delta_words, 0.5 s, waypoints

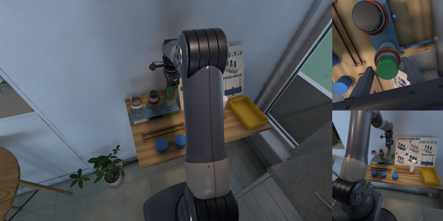R 23 559 610, 0 100 0, -28 0 96, 58. Base. Head -17 50. Camera 719, 0 76 65, 100 0 0

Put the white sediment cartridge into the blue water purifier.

R right 6 up 47 near 1 B500500500
